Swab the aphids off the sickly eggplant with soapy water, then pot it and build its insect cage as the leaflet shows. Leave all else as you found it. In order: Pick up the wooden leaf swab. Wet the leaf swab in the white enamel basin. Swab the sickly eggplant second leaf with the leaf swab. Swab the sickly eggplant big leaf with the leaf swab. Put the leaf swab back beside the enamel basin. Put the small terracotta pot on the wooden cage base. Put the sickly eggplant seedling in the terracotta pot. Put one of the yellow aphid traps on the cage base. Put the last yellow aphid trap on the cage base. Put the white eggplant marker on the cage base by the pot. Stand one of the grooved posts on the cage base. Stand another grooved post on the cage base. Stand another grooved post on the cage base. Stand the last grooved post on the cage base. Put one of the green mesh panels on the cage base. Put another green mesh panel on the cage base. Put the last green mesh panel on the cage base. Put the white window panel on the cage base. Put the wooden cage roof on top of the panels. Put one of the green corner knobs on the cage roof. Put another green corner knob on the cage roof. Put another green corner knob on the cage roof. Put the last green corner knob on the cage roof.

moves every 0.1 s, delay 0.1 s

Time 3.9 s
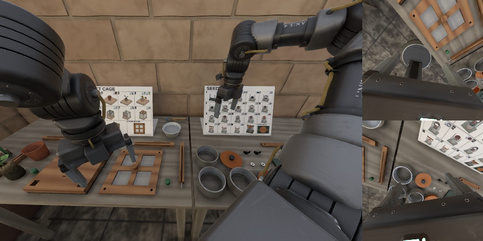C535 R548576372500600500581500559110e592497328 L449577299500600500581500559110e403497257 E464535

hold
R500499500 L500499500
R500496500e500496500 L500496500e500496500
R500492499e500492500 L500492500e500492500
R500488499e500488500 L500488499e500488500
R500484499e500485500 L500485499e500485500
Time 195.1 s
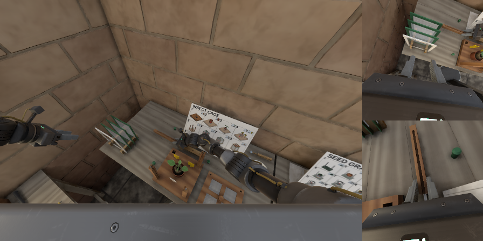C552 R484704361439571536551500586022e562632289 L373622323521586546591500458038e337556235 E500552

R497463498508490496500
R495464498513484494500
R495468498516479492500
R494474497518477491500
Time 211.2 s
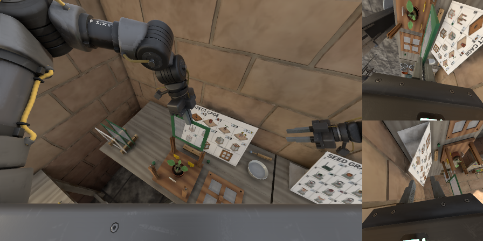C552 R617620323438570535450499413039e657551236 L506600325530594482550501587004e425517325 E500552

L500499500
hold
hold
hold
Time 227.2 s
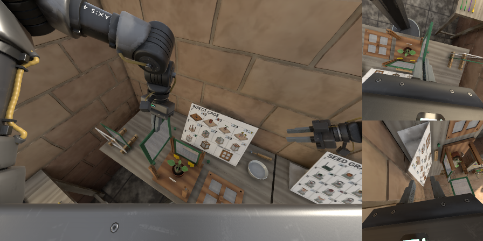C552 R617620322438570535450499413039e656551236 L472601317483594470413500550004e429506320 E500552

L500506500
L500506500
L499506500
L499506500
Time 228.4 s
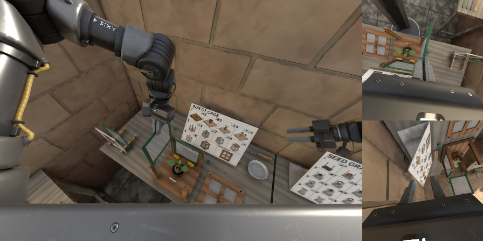C552 R617620322438570535450499413039e656551236 L472606317483594470413500550004e430510322 E500552

L500503500
hold
L500501500
hold
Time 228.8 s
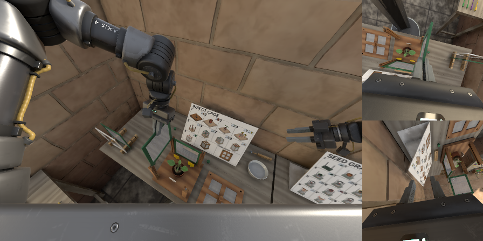C552 R617620322438570535450499413039e656551236 L472607317483594470413500550004e430511323 E500552

hold
hold
hold
L499500500
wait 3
L500509499
L500519499
L499530499
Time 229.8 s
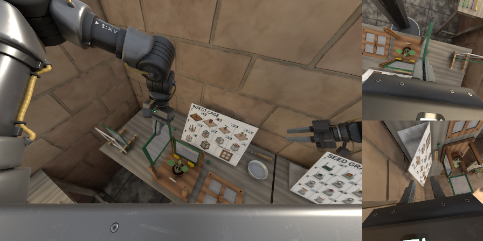C552 R617620323438570535450499413039e656551236 L472610317483594470414500550004e430513324 E500552

L499536499
L499538499
L500538499e507527509
L500538498e508527508
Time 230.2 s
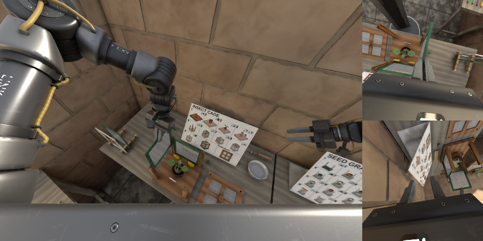C552 R617620322438570535450499413039e656551236 L471624316482594470413500550004e433525328 E500552

L500538498e507528507
L500538499500499500500e507528506
L500537500e507529505
L499534501
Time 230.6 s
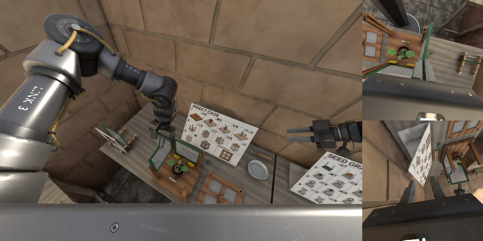C552 R617620322438570535450499413039e656551236 L472640316483594470413500549004e436536331 E500552

L499530501
L500525501
L500520500
L500514500
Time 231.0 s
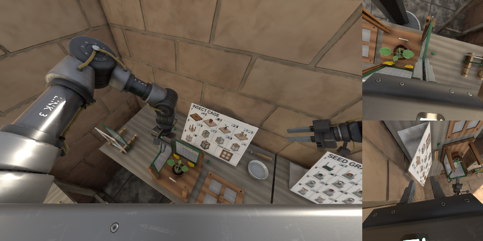C552 R617620322438570535450499413039e656551236 L472652316483594469413500549004e438545332 E500552

L499509500
L499504501
hold
L500500500
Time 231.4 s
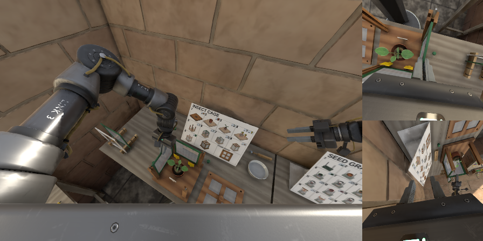C552 R617620322438570535450499413039e656551236 L471655317483594469413500549004e438547332 E500552

hold
hold
L500500500500500500518
hold
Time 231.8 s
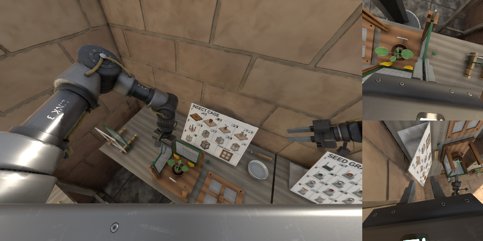C552 R617620322438570535450499413039e656551236 L472655317483594470413500549004e438547332 E500552

hold
hold
L500495500
L501487501
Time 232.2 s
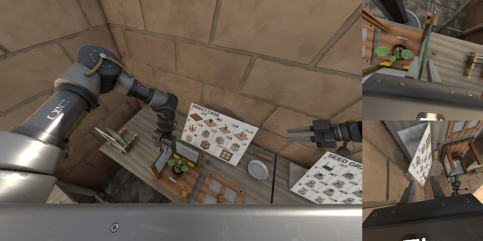C552 R617620322438570535450499413039e656551236 L472655317483594470413500549022e438547332 E500552

L502478503
L502471505
L501471505
L500475503
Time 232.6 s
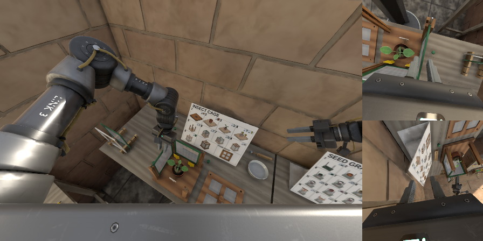C552 R617620322438570535450499413039e656551236 L472645318483594470413500549022e437539331 E500552

L499481500
L499487498
L499493499
hold
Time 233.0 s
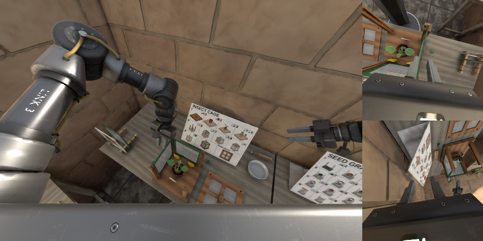C552 R617620322438570535450499413039e656551236 L472639318483594470413500549022e435535331 E500552

hold
hold
B496500500
B485500500
B471500500
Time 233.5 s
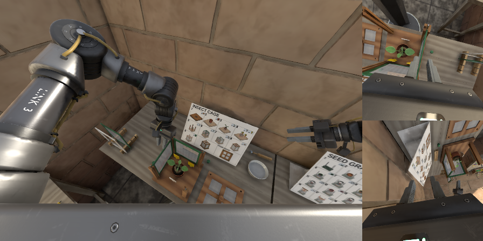C552 R617620322438570535450499413039e656551234 L472638318483594469413500549022e435534328 E500552

L500498495 B456500500
B447500500
B441500500
B442500500
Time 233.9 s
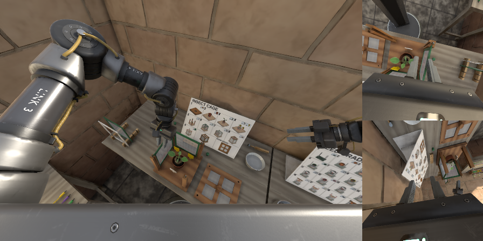C552 R617619323438570535450500413039e656551237 L472638319483594470413500549022e435535331 E500552

B447500500
B459500500
B472500500
B487500500
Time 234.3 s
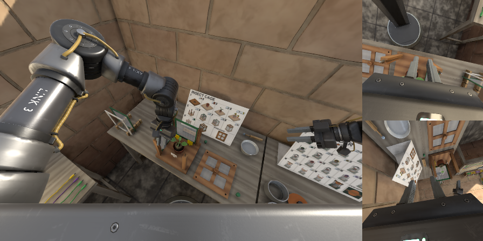C552 R617619323438570536450500413039e656551238 L472638319483594470413500549022e435535332 E500552

hold
hold
hold
hold
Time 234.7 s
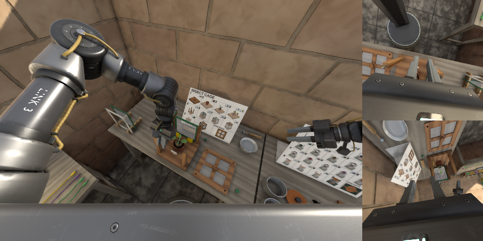C552 R617620322438570535450499413039e656551235 L472638318483594469413500549022e435534329 E500552

hold
L496491501501499500500
L490484509501498501500
L478482522504493503500
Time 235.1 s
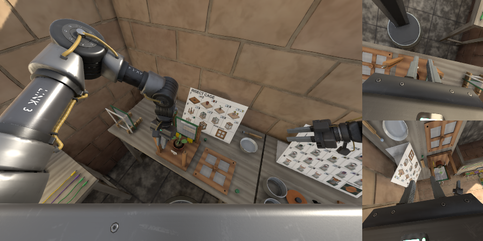C552 R617620323438570535450500413039e656551237 L471636319483594470413500549022e433532331 E500552

L467486532507487505500
L460493538510482506500
L457499541512479507500
L457504541512478507500
